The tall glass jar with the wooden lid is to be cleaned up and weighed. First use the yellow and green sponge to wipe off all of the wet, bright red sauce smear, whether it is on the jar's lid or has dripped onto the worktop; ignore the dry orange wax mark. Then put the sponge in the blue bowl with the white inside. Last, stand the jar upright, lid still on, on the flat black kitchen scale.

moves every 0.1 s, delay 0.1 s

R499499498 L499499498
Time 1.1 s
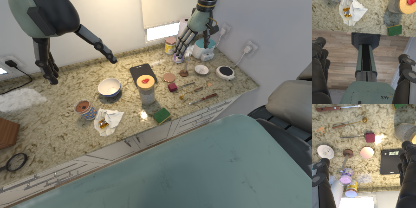C560 R545577364500600500407500463126t500425645i523574647m500574647r477574647e593491306 L456550304500600500593500537126t500576645i523426647m500426647r477426647e408481246

L501500498t500496500i500504500m500504500r500504500
L503502499500501500500t500493500i500508500m500508500r500508500e503498500
L506505500500503500500t500490500i500510500m500510500r500510500e507496499
L511506501500504500500t500489500i500510500m500510500r500510500e511494500
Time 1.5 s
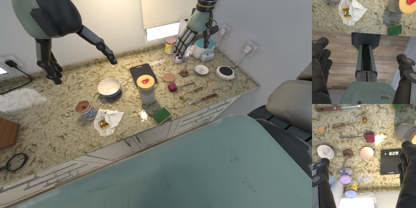C560 R545577364500600500407500463126t500425645i523574647m500574647r477574647e593491306 L457551304500600500593500536121t500571645i523432647m500432647r477432647e408480246

L516509503500506500500t500498501i500501500m500501500r500501500e513495503
L520513504501508500500t500490502i500504501m500504501r500504501e515496506
R500499499 L525518505501509500500t500502500i500502500m500502500r500502500e516499512
L528520506500511499500t500499499e516503518
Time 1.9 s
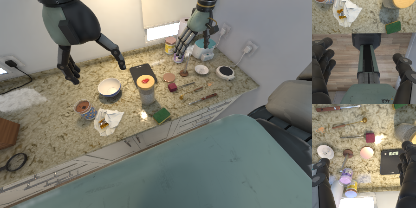C560 R545577364500600500407500463126t500425645i523574647m500574647r477574647e593491306 L465556306499600500596501527107t500563647i523438647m500438647r477438647e414478247

L530523506500513499500t500499498
L530525506501513499500t500493500i500502500m500502500r500502500
L531527505501513500500t500484501i500508501m500508501r500508501
L530528504500514500500t500500499i500500499m500500499r500500499
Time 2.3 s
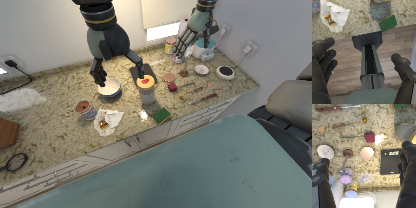C560 R545577364500600500407500463126t500425645i523574647m500574647r477574647e593491306 L480568309499600500600501506098t500558646i523442647m500442647r477442647e424481258

L529528504500514499500t500504499i500498499m500498499r500498499
L528530504501514499500i500496499m500496499r500496499
L525530503501514499500
L524531502500514500500
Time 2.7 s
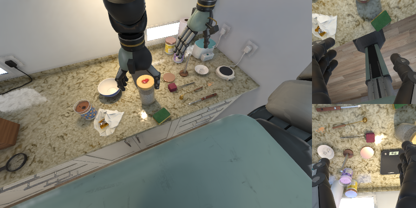C560 R545577364500600500407500463126t500425645i523574647m500574647r477574647e593490306 L492581312500600500599500484102t500561645i523441646m500441646r477441646e432486267

L521532502500513500500
L519534503501513499500
L517534503501514499500
L516534502501514500500
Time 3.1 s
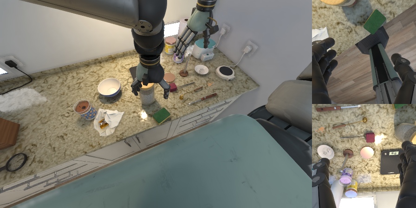C560 R545577364500600500407500463126t500425645i523574647m500574647r477574647e593490306 L501596314500600500593500464103t500561645i523441646m500441646r477441646e441493275

L515534501500513500500
L514536501500514499500
L512538502501514499500
L511539502501514500500
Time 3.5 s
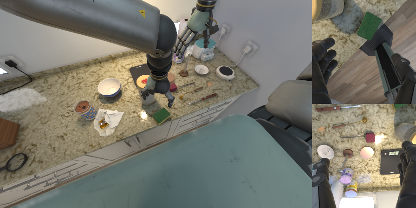C560 R545577364500600500407500463126t500425645i523574647m500574647r477574647e593490306 L507612315500600500584500446103t500561645i523441646m500441646r477441646e449501282

L510537501501513500500
L508535500500512499500e509530516
L505531499500511499500e501534517
L503527499501510500500e500531514
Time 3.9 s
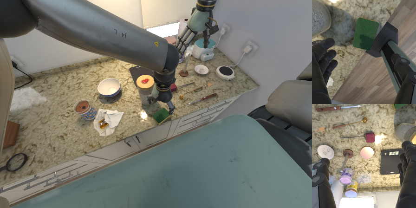C560 R545577364500600500407500463126t500425645i523574647m500574647r477574647e592490306 L511628316500600499572499431103t500561645i523441646m500441646r477441646e453513288

L502524499501508500500e502527511
L502518499501506500500e500524509
L502513499501504500500e499521507
L501509499500503500500e500516505
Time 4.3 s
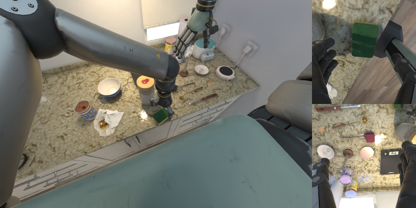C560 R545577364500600500407500463126t500425645i523574647m500574647r477574647e593490306 L512636316500600500565500424103t500561645i523441646m500441646r477441646e454521291

L500505499e500510503
hold
hold
hold
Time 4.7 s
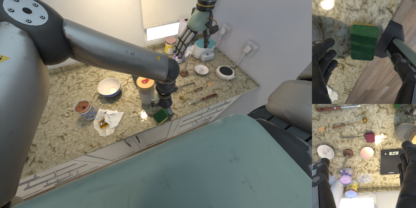C560 R545577364500600500407500463126t500425645i523574647m500574647r477574647e593490306 L512638316500600500564500423103t500561645i523441646m500441646r477441646e453526293

hold
hold
L499499498
hold
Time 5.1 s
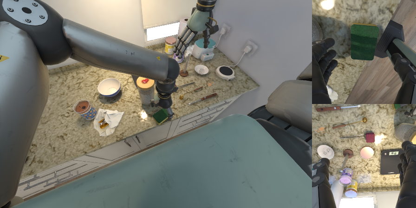C560 R545577364500600500407500463126t500425645i523574647m500574647r477574647e593490306 L512638316500600500564500423103t500561645i523441646m500441646r477441646e453525293

L499498498
hold
hold
L499503499t500496500i500502500m500502500r500502500
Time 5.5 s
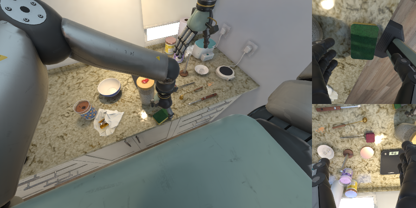C560 R545577364500600500407500463126t500425645i523574647m500574647r477574647e593490306 L512638316500600500564500423103t500561645i523441646m500441646r477441646e453525293

L499508499t500494500i500505500m500505500r500505500
L499513498i500505500m500505500r500505500e500515504
L499517498t500497500i500501500m500501500r500501500e496524506
L498519498t500490501i500505501m500505501r500505501
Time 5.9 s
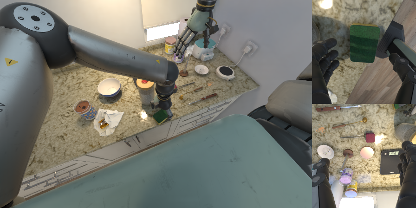C560 R545577364500600500407500463126t500425645i523574647m500574647r477574647e592490306 L512642316500600500564500423094t500556645i523445646m500445646r477445646e453528294

L497519499t500501500i500502500m500502500r500502500
L497519498501501500500t500501500i500502500m500502500r500502500
L498519498t500493500i500506500m500506500r500506500e499520503
L499514499t500501500i500501500m500501500r500501500e500520502
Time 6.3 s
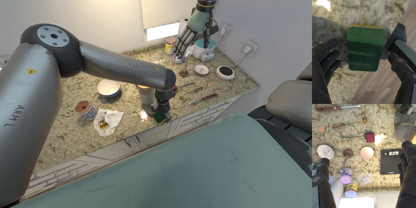C560 R545577364500600500407500463126t500425645i523574647m500574647r477574647e593490306 L511651316500600500563500423090t500555645i523447647m500447647r477447647e453536295

L500509499i500499500m500499500r500499500e498515502
L500504499
Lt500502499
hold
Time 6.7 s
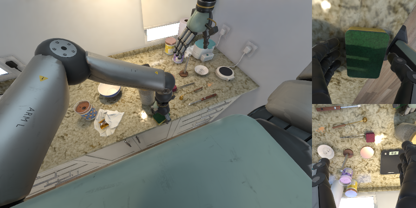C560 R545578364500600500407500463126t500425645i523574647m500574647r477574647e593491306 L511656316500600500563500423089t500555646i523448647m500448647r477448647e452543296

Lt500498500i500501500m500501500r500501500
Lt500494500i500505500m500505500r500505500
Lt500491500i500509500m500509500r500509500
Lt500489500i500511500m500511500r500511500
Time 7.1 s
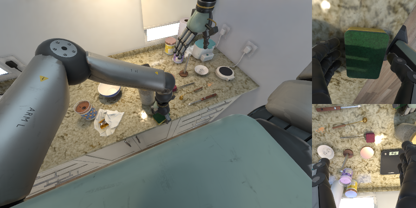C560 R545578364500600500407500463126t500425645i523574647m500574647r477574647e593491306 L511656316500600500563500423081t500551645i523452647m500452647r477452647e452543296

Lt500491500i500512500m500512500r500512500
Li500505500m500505500r500505500
Lt500495500i500505500m500505500r500505500
Lt500494500i500504500m500504500r500504500
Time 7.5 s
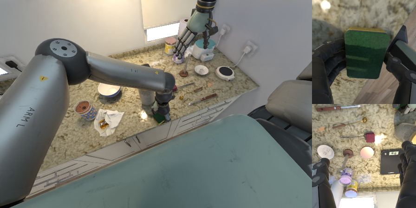C560 R545578364500600500407500463126t500425645i523574647m500574647r477574647e593491306 L511656316500600500563500423064t500543645i523461647m500461647r477461647e452543296

Lt500497500i500503500m500503500r500503500
Lt500487498i500508499m500508499r500508499
Lt500478495i500512498m500513498r500513498
Lt500477495i500513498m500513498r500513498
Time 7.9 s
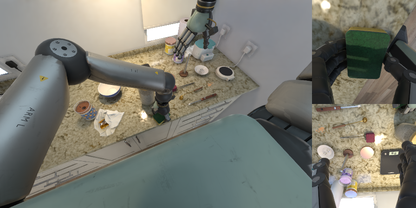C560 R545578364500600500407500463126t500425645i523574647m500574647r477574647e593491306 L511656316500600500563500423051t500536644i523467646m500466646r477467646e452543296

Lt500484497i500511499m500511499r500511499
Lt500491498
Lt500496500i500506500m500506500r500506500
Lt500498500i500504500r500504500
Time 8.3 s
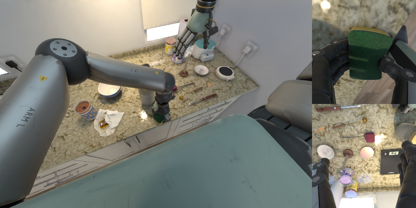C560 R545578364500600500407500463126t500425645i523574647m500574647r477574647e593491306 L511656316500600500563500423039t500529643i523473646m500472646r477472646e452543296

Lt500498501i500503500m500503500r500503500
Lt500498500
Lt500498500i500502500r500502500
Lm500502500
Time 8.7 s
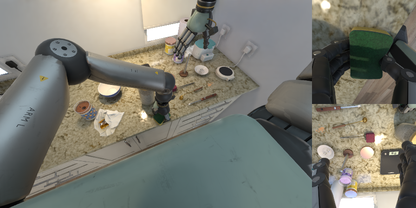C560 R545578364500600500407500463126t500425645i523574647m500574647r477574647e593491306 L511656316500600500563500423044t500533645i523472647m500472647r477472647e452543296

Lt500498500i500502500
L499497498
R500500499500501501500 L499494498r500502499
R501501499499503502500 L499489499500499500500i500502499
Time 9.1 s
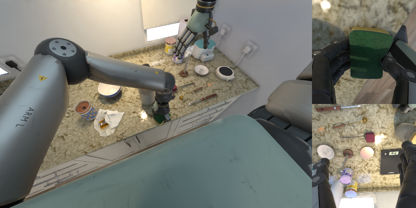C560 R545578364499600500407499463126t500425645i523574647m500574647r477574647e593491306 L511655316500600500563500423047t500535645i523471647m500471647r477471647e452542296

R502501499497504503500 L499484499
R503502499496505503500 L499480499500498500500t500496499
R503503499496506504500 L499477499500497500500r500502500
R503505498496508506500 L499471499500497500500i500502500m500502499
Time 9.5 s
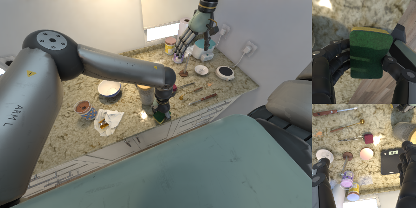C560 R546579364494600494405493471126t500425645i523574647m500574647r477574647e595493307 L511647316500600500566500425047t500536645i523471647m500471647r477471647e450537295

R503507497495509507500 L499466500500497500500
R504510497493510507500 L497463500500497500500
R504511497492512508500 L494462499500496500500
R502512496492513509500 L493464499499496500500
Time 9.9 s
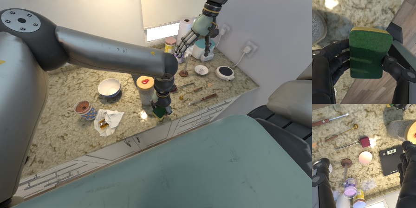C560 R547583363484598488403482484126t500425645i523574647m500574647r477574647e600498308 L510633317500600501569500427048t500536645i523470647m500470647r477470647e447530294

R501514495492513510500 L493465500499496500500
R501514493492512509500 L492469501500496500500m500503500
R501515492492512509500 L491471502500496500500
R500516491492513509500 L491474503500496500500
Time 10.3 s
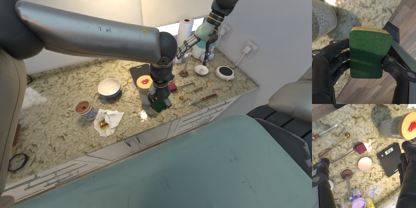C560 R548590361465592480406466509126t500425645i523574647m500574647r477574647e610510309 L507618318501600500574500433048t500536645i523470647m500470647r477470647e441520291

R499516490492513510500 L491476503500496500500e498483492
R498516489492513510500 L491478505500496500500e500479490
R497516489492513509500 L491480507500496500500e500483492
R496517489492513510500 L490480509500496500500
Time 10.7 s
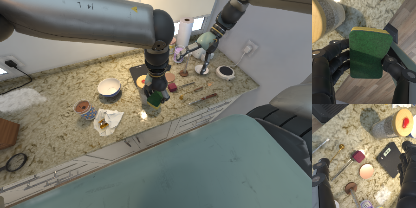C560 R547596358450584478414457528126t500425645i523574647m500574647r477574647e618520306 L504608320500600500577500436048t500536645i523470647m500470647r477470647e440513288

R495518489492513510500 L489483511499496500500
R494518489491513509500 L488486514500496500500
R493519490491513509500 L487489514500496500500
R492519489492513510500 L487491516500496500500
